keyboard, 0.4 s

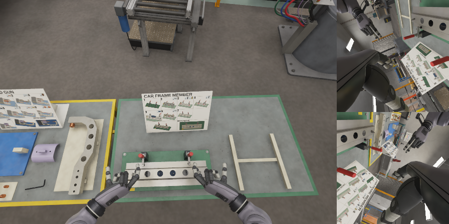R 166 670 86, -4 31 95, -100 0 -4, 96, tips 15 -13 123, 26 105 124, 5 106 125, -11 40 66, -27 38 59. L -182 672 76, -3 31 95, -100 0 -4, 96, tips 15 12 123, 26 -106 124, 5 -107 126, -11 -40 66, -27 -38 59. Base. Head 0 64. Camera 1060, 0 90 44, 100 0 0

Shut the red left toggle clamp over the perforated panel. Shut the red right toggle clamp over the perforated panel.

esc
